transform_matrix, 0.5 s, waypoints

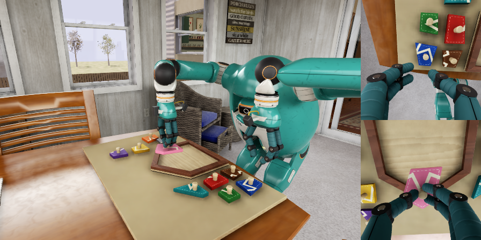R 581 16 103, 0 0 -100, 1 100 0, 6, tips 0 -12 145, 12 11 147, -12 12 146. L 433 291 123, 0 0 -100, 0 -100 0, 25, tips 0 21 146, 12 -20 147, -12 -21 147. Base. Camera 942 640 403, -53 -79 -29, -83 56 0
right matrix: -1.000 0.011 -0.004 0.581 0.011 1.000 -0.003 0.016 0.004 -0.003 -1.000 0.103; gripper: 0.006; thumb: 0.000 -0.012 0.145; index: 0.012 0.011 0.147; middle: -0.012 0.012 0.146
left matrix: 1.000 0.000 -0.002 0.433 0.000 -1.000 -0.001 0.291 -0.002 0.001 -1.000 0.123; gripper: 0.025; thumb: 0.000 0.021 0.146; index: 0.012 -0.020 0.147; middle: -0.012 -0.021 0.147
base: 0.000 0.000 0.000

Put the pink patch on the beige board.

right matrix: -1.000 0.012 -0.006 0.600 0.012 1.000 -0.003 -0.094 0.006 -0.003 -1.000 0.109; gripper: 0.000; thumb: 0.000 -0.007 0.143; index: 0.012 0.007 0.146; middle: -0.012 0.009 0.145
left matrix: 1.000 0.000 -0.011 0.428 0.000 -1.000 -0.001 0.300 -0.011 0.001 -1.000 0.158; thumb: 0.000 0.022 0.146; index: 0.012 -0.021 0.147
